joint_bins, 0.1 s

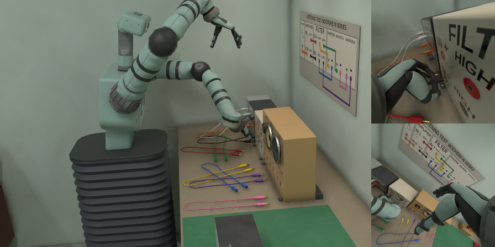R joints 141 69 -84 96 -109 110 -151, 456 -141 1305, -6 10 -99, 100 -7 -6, 81, tips 13 -10 103, 18 89 104, 3 90 105. L joints 104 7 -116 66 -135 106 -24, 566 37 842, 54 5 -84, 9 -100 0, 1, tips 14 -29 90, 17 -48 92, 5 -38 53. Torso joints 229. Base. Camera 293 -1737 1562, -1 94 -33, 100 -2 -9

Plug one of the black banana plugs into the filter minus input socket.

128 128 128 128 128 128 128 255 128 128 128 128 128 128 128 128 128 128 128 128 128 128 128 128 0 128 129 128 128 128 128 128 128 128 128 128 128 128
